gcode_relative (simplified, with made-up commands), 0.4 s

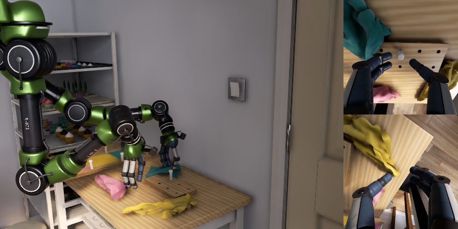R 339 -366 924, 0 0 -100, -84 -54 0, 38, tips 0 -28 145, 12 27 146, -12 27 147. L 608 -199 865, 0 0 -100, -9 -100 0, 37, tips 0 27 145, 12 -26 147, -12 -26 146. Base. Camera -204 -1303 1383, 59 78 -21, 80 -60 -3

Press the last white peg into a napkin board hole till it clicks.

T2 G91 G1 X-0.2 Y1.1 Z-21.3 A0.0 B0.0 C0.0 S36.9
